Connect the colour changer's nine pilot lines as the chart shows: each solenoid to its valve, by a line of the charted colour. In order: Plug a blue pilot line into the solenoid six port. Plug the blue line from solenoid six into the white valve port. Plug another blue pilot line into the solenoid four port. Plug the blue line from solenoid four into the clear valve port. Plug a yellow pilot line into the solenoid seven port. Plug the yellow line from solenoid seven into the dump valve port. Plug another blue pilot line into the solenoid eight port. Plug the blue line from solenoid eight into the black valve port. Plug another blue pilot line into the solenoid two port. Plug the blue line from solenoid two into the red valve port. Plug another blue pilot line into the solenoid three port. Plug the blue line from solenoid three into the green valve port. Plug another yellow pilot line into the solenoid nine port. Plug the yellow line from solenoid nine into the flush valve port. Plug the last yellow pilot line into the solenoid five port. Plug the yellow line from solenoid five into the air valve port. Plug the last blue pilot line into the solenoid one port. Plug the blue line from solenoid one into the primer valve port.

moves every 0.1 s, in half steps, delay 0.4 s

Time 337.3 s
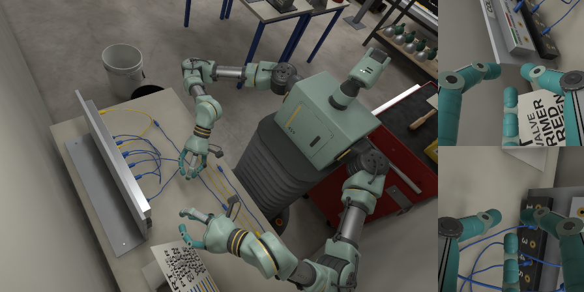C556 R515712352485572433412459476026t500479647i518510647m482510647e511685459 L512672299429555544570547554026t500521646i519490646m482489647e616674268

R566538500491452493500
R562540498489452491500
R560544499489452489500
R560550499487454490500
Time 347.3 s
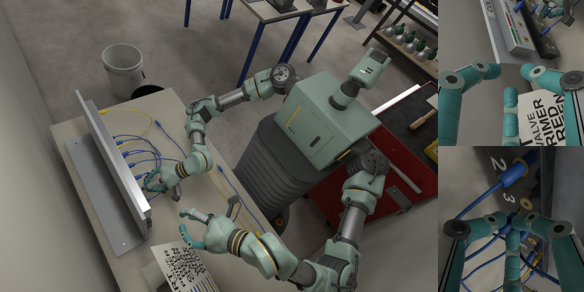C556 R478733347425564482434433535009t500486647i508505645m489509646e521710426 L512672299429555544570547554026t500521646i519490646m482489647e616674268

R500496500
R495496495
R491496491
R491496491
R492498497
R494498501
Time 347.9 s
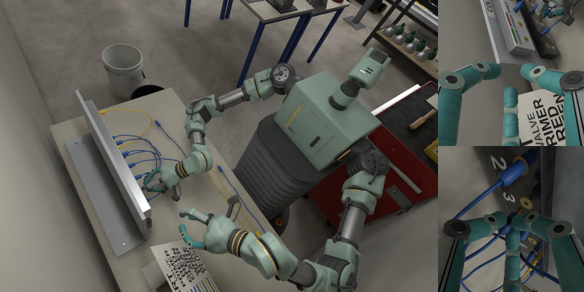C556 R478733347425564482434433535009t500486647i508505645m489509646e521710426 L512672299429555544570547554026t500521646i519490646m482489647e616674268

R494498503
R496496500
hold
hold
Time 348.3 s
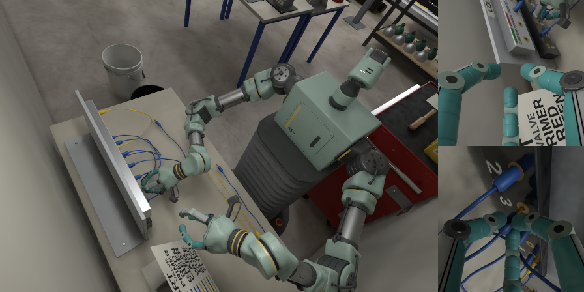C556 R476734346425564482434433535009t500486647i508505645m489509646e521710425 L512672299429555544570547555026t500521646i519490646m482489647e616674268

hold
hold
R498496502
R498496500
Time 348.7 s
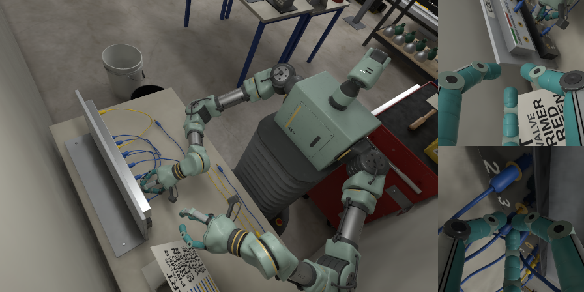C556 R475734346425564482434433535009t500486647i508505645m489509646e521709425 L512672299429555544570547554026t500521646i519490646m482489647e616674268

R496496500
R496496499
R496496499
hold
R498496500
Rt500504498m504496498
